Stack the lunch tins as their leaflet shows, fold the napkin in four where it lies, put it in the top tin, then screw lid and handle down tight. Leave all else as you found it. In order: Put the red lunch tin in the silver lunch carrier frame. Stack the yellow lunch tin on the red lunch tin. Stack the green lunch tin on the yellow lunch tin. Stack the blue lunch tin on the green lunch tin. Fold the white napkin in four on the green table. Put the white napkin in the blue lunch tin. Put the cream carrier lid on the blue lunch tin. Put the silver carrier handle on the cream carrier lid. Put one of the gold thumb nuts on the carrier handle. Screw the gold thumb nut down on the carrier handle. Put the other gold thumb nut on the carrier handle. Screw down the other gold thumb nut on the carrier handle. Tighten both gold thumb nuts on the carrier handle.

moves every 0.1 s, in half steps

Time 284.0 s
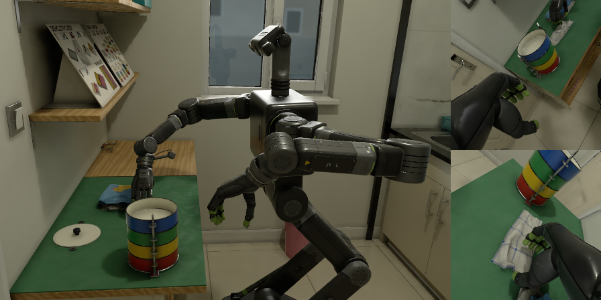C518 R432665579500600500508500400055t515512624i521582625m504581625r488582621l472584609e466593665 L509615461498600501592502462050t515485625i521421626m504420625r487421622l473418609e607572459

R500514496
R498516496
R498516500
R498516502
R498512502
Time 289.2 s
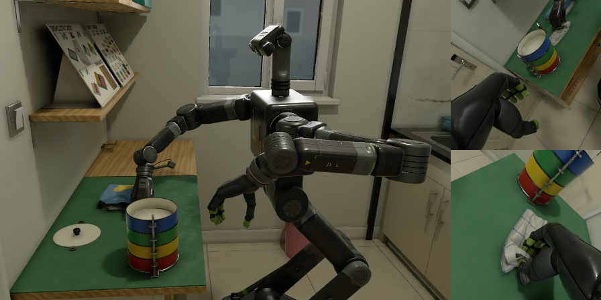C518 R433673573500600499508500400013t516534623i521561624m504562624r488559621l472561609e464598660 L509615461498600501592502462050t515485625i521421626m504420625r487421622l473418609e607572459

Rt500497501
Rt500498501
R498506502t500503499i500499500m500499500
R500506500t500507498i500497500m500498500l500499500
R500506498
R500506498t500505499i500497500m500499500r500499500
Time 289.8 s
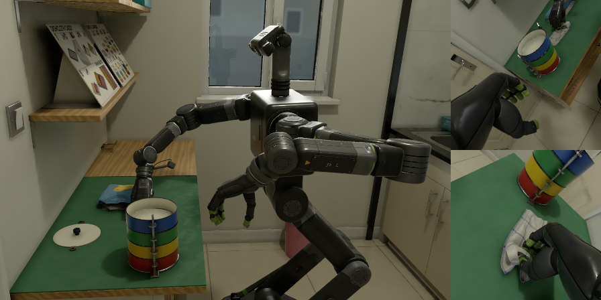C518 R433673572500600500508500400005t516540622i521558624m504560624r488558621l472560609e464598659 L509615461498600501592502462050t515485625i521421626m504420625r487421622l473418609e607572459

Rt500503499m500499500r500498500l500499500
R500506500i500498500m500499500l500498500
Rt500502500
Rm500499500r500499500
hold
Rt500503499i500499499m500499500r500498500l500499500
Ri500498500
hold
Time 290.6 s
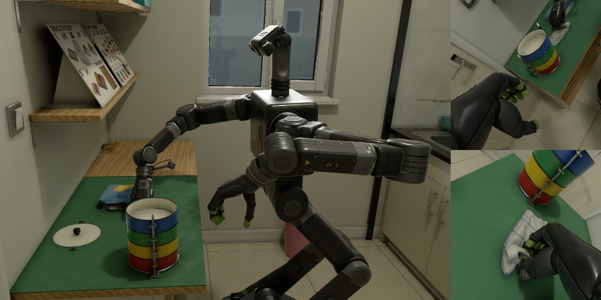C518 R433673572500600500508500400000t515541622i521556624m504558624r488555621l472557609e464599659 L509615461498600501592502462050t515485625i521421626m504420625r487421622l473418609e607572459

hold
Rm500499500l500499500
Rt501509497i500495498m500497500
R500504504t502519492i499490496m500495498
R500502504t503522490i499488495m500494498r500499500
Rt503522490l501499500
R500498504t503522489i500486494m501495498r500498500
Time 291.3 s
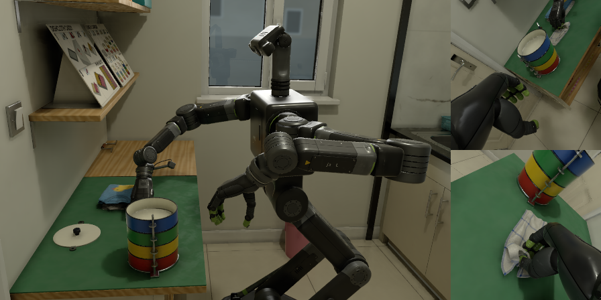C518 R433673572500600500508500400000t516543622i520556624m504554623r488554621l472556609e464598659 L509615461498600501592502462050t515485625i521421626m504420625r487421622l473418609e607572459

R500494504t503522489m501495498l500498500
R497490506t503522489i499485494
R495486509r500499500
R496484516m500495498l500499500
R498482518r500499500
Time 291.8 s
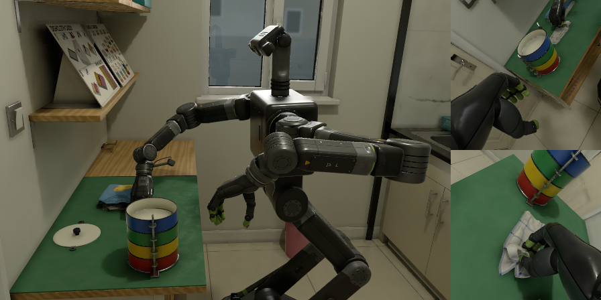C518 R433670574500600500508500400000t516544622i521556625m505554624r488552621l472554609e464597661 L509615461498600501592502462050t515485625i521421626m504420625r487421622l473418609e607572459

R500482518i499484494m500494498
R498482518
R498484516t503522489
R499490510i497484493r500499500l500499500
hold
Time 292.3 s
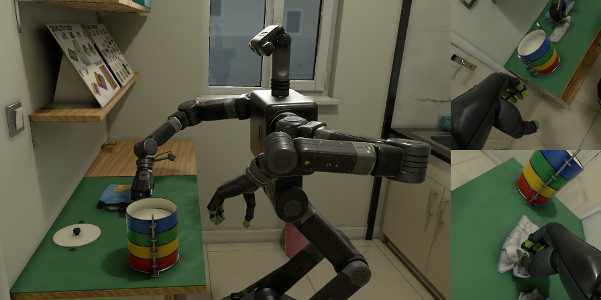C518 R433667577500600500508500400000t516544622i522556625m504553624r488551621l472553609e465595664 L509615461498600501592502462050t515485625i521421626m504420625r487421622l473418609e607572459

R498500502m500494497
Ri500483493
Rt504522489
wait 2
R500498502
R500494502
